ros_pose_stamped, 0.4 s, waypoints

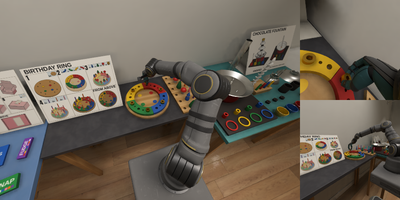R 590 -36 69, 0 -2 -100, 100 0 0, 18, tips 13 23 105, 18 53 105, 4 53 105. Base. Camera 12 134 617, 60 -20 -78, -32 -95 0
pose: {position: {x: 0.5904, y: -0.0363, z: 0.0686}, orientation: {x: 0.708, y: 0.706, z: -0.008, w: 0.005}}
gripper: {position: 0.0175}
thumb: {thumb_x: 0.0134, thumb_y: 0.0229, thumb_z: 0.1045}
index: {index_x: 0.0178, index_y: 0.0531, index_z: 0.1048}
middle: {middle_x: 0.0038, middle_y: 0.0530, middle_z: 0.1054}
base: {forward: 0.0000, left: 0.0000, turn_left: 0.000}

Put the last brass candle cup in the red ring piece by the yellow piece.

pose: {position: {x: 0.5914, y: -0.0376, z: 0.0583}, orientation: {x: 0.709, y: 0.706, z: -0.009, w: 0.006}}
gripper: {position: 0.0022}
thumb: {thumb_x: 0.0136, thumb_y: 0.0319, thumb_z: 0.1023}
index: {index_x: 0.0175, index_y: 0.0484, index_z: 0.1033}
middle: {middle_x: 0.0035, middle_y: 0.0473, middle_z: 0.1034}
base: {forward: 0.0000, left: -0.0001, turn_left: 0.000}
